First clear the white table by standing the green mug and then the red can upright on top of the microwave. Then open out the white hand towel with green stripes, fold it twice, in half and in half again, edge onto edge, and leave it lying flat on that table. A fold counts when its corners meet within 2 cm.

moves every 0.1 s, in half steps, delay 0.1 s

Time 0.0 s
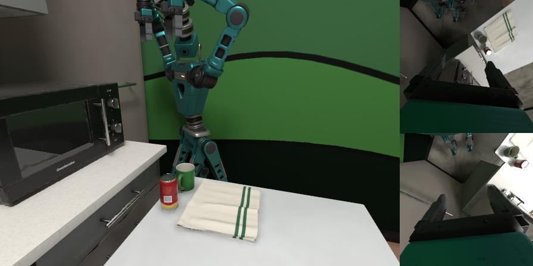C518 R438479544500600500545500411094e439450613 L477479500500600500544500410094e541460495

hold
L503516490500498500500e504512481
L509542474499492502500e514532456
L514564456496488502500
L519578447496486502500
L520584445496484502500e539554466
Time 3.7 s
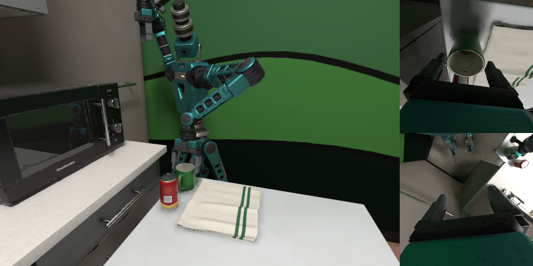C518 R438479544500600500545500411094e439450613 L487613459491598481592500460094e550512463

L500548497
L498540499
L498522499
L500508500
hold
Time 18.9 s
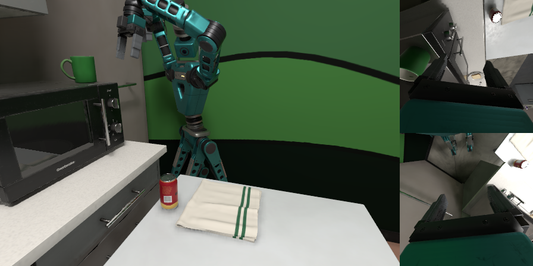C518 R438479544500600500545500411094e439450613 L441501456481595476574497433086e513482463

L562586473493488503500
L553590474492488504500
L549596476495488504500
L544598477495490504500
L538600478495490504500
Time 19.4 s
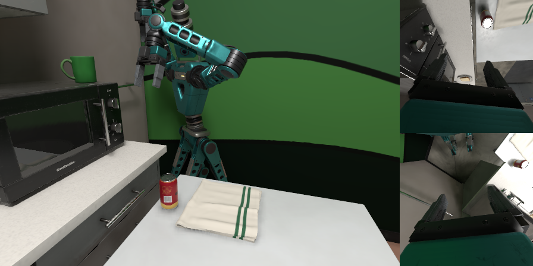C518 R438479544500600500545500411094e439450613 L458529448481592467582497443086e535509456

L534602480495490504500
L532604479495492504500
L531604481496492505500
L531602481496490505500
L531602481495490504500
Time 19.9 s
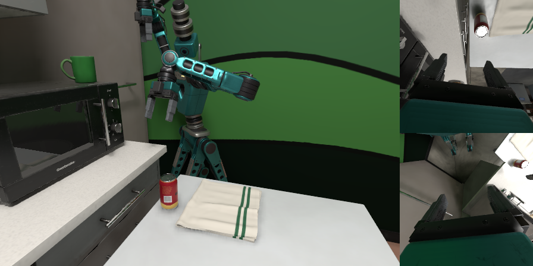C518 R438479544500600500545500411094e439450613 L467555443480590462586498450086e546526460

L531602481495492504500
L531604481495492504500
L531602481495490504500e541502529
L530598482495490504500e530482519
L526580484495494504500e517474510
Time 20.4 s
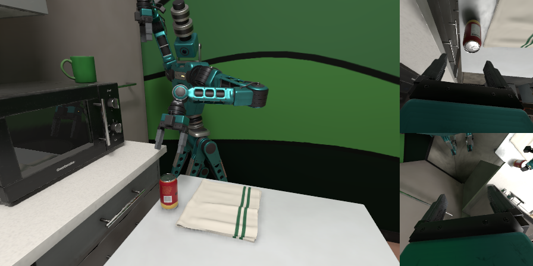C518 R438479544500600500545500411094e439450613 L476586437481587455591499459086e560533470

L518558488498496503500e509472501
L509530494e500482497
hold
hold
hold
hold
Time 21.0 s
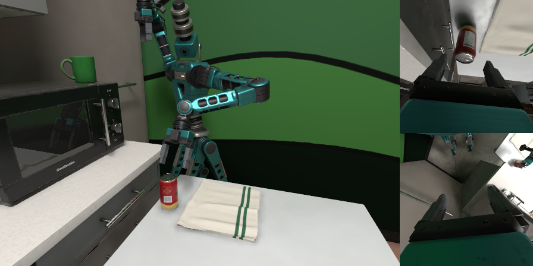C518 R438479544500600500545500411094e439450613 L478594435480587454592500460086e560530470

L491520481
L484540464e463476469
L482552460e454474464
L485556467e455484467
L489554475e456490473
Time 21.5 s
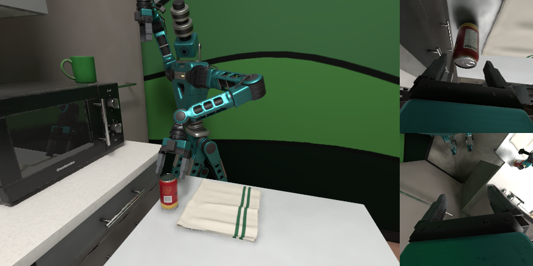C518 R438479544500600500545500411094e439450613 L475604428480587454592500460086e551525463

L493554483
L493548485
L495542489
L499524494
hold
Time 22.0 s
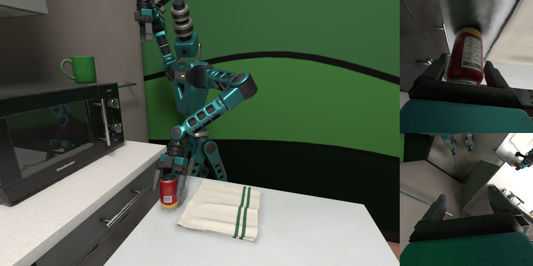C518 R438479544500600500545500411094e439450613 L473616424480587454592500460086e543525459

hold
hold
L500500500500500500460
L500500500500500500460
L500500500500500500460
L500500500500500500460
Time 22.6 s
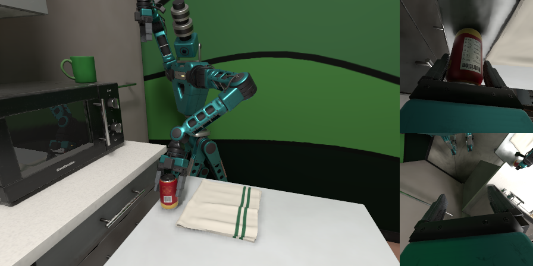C518 R438479544500600500545500411094e439450613 L473616424480587454592500460070e543525458

L500500500500498500460
L500500500500500500490
L500500500500500500490
L500500500500500500490
L500498500
L500486500
L500474500
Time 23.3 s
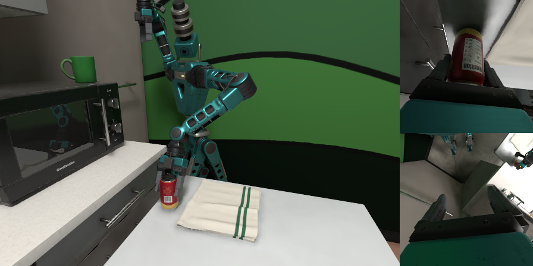C518 R438479544500600500545500411094e439450613 L473616424481587454592500460070e543525459

L498464499
L499462502
L499466502
L500472500
L500482500
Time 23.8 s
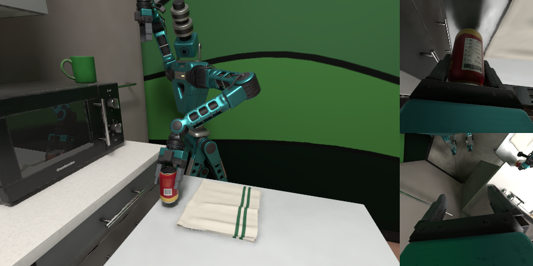C518 R438479544500600500545500411094e439450613 L473608424480587454592500460070e547524461

hold
hold
hold
L504468498
L508436496
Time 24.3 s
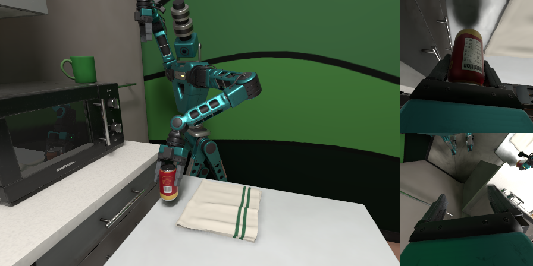C518 R438479544500600500545500411094e439450613 L474604424480587454592500460070e550524462

L504414501
L495406504500502500500
L481400506500506500500
L471398509500508500500
L467396511500508500500
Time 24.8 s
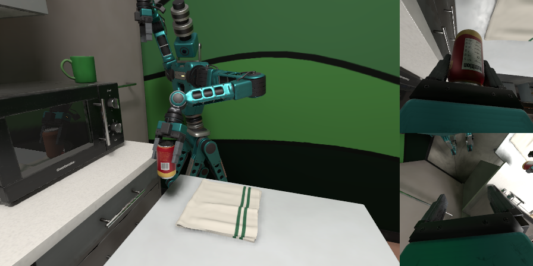C518 R438479544500600500545500411094e439450613 L471578425479587455590500457070e554524465

L465398511500508500500
L463398510500508500500
L464398509499508502500
L465398511499508502500
L466398513500508500500
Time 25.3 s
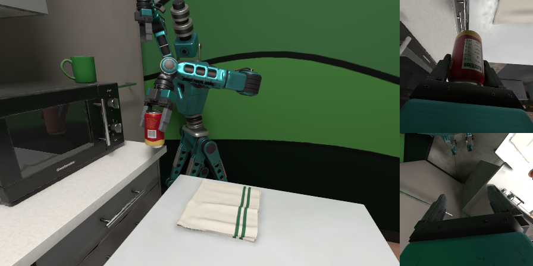C518 R438479544500600500545500411094e439450613 L463553427475587457587500451070e548522461

L465398511500508500500
L463398510500508500500
L460400511498510499500
L455402512498510499500e435458485
L449406513499510502500
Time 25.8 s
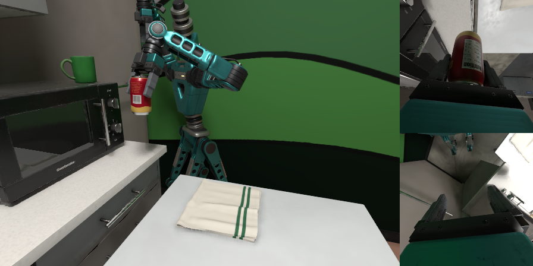C518 R438479544500600500545500411094e439450613 L452526431472587459582500443070e533516455

L445408512499510502500
L437416512500510500500
L427420512500510500500
L419432510499510502500
L411442510499508502500
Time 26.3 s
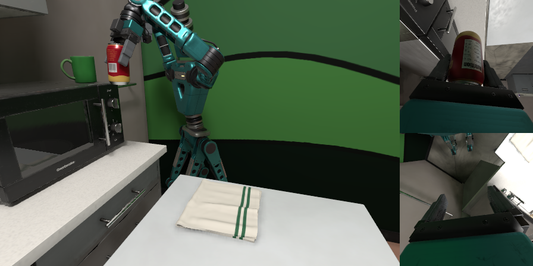C518 R438479544500600500545500411094e439450613 L435502434469587463576500435070e511502454

L403460509499508502500
L398476508496508502500
L396490504496508502500
L394498503499508502500
L396502504499508502500
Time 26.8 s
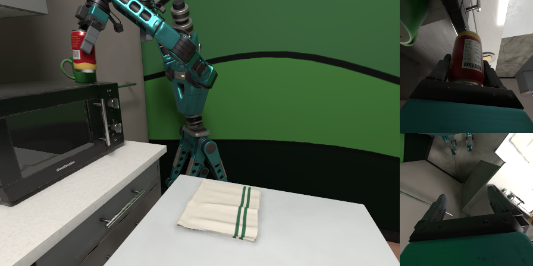C518 R438479544500600500545500411094e439450613 L407495436465587465571500430070e487492462

L399504503497508500500
L412512503496506502500
L427522502498504503500
L457534498499504502500
L484542498
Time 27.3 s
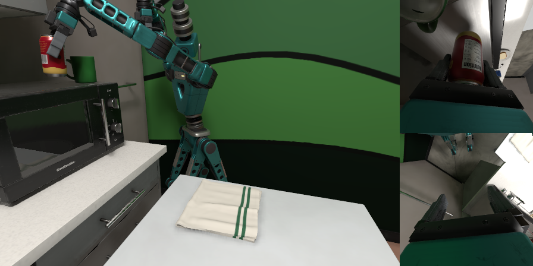C518 R438479544500600500545500411094e439450613 L383499437463587467566500425070e464488478

L501528496
L504510498
hold
hold
hold
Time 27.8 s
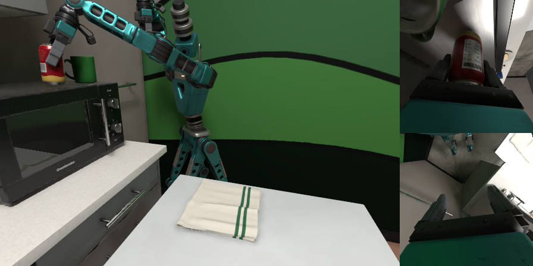C518 R438479544500600500545500411094e439450613 L382505436462586467566500425070e465492475

L502502501
L502506501
L502508501
L500508500
L500512500
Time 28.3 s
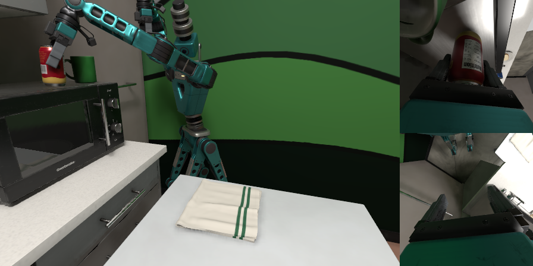C518 R438479544500600500545500411094e439450613 L383506436462586466566500425070e466493474

L500498500
hold
hold
hold
hold
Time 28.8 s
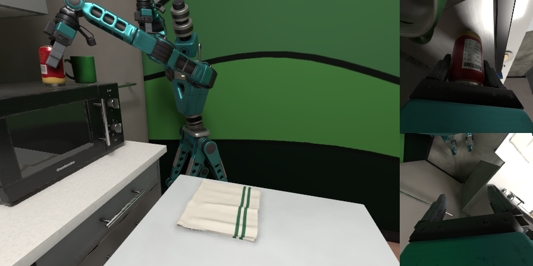C518 R438479544500600500545500411094e439450613 L383506436462586467566500425070e465493474

hold
L500500500500500500517
hold
hold
hold
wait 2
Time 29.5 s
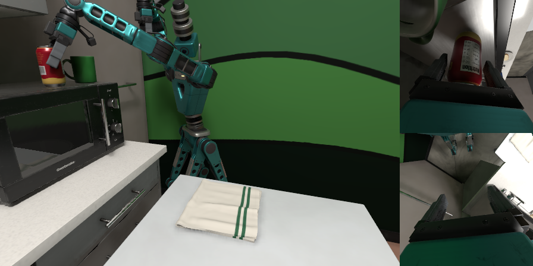C518 R438479544500600500545500411094e439450613 L383506436462586467566500425087e465493474

hold
hold
hold
hold
hold
L512474511
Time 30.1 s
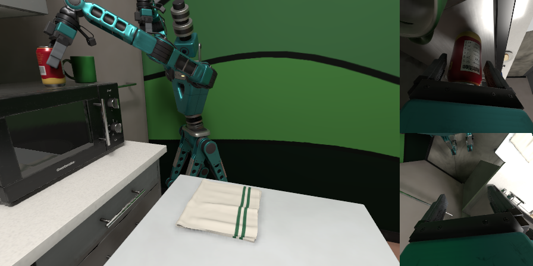C518 R438479544500600500545500411094e439450613 L383506436462586467566500425087e465493474

L525446520
L534430527
L540432526502496501460
L559448513508484503460
L583470498515470506460
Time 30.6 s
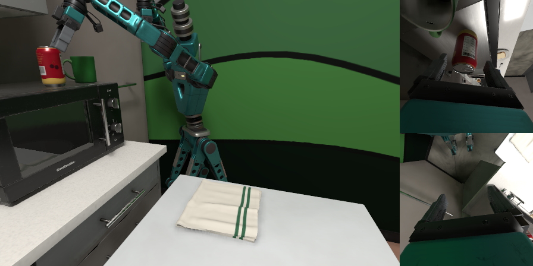C518 R438479544500600500545500411094e439450613 L391491442462586466568501427083e472486473

L599492483519460508461
L604508472523454509500
L605514470523452509500e586516456
L604518472523452509500e595508465
L603528473523454509500e592520468
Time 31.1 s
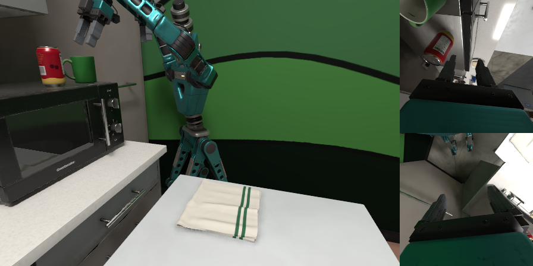C518 R438479544500600500545500411094e439450613 L418490436468589468590519461040e495489461

L599540473523456509500
L592554472523456509500
L585562475521456508500
L581566477520450507500
L575572478520442507500
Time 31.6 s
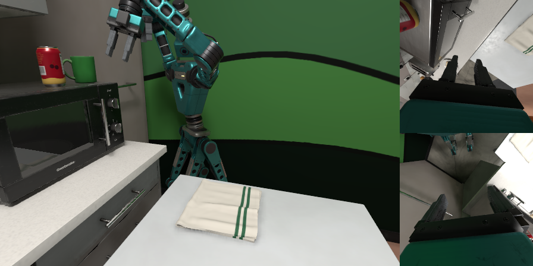C518 R438479544500600500545500411094e439450614 L442502430471592473595531502040e513499455

L570580479518438506500
L566584481518440506500
L563586481518442506500
L560590482518444506500
L558592485516448505500
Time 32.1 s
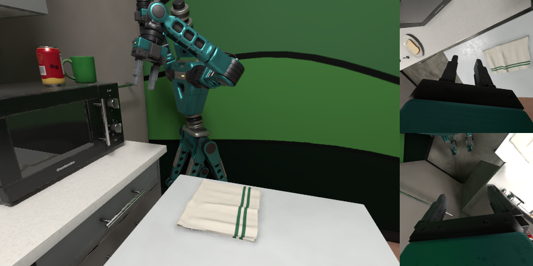C518 R438479544500600500545500411094e439450614 L461524424479595476576531557040e531513455

L555592485515450503500
L557590487516448505500
L558590488515446506500
L561590487515446506500
L563588488515446506500e548522530
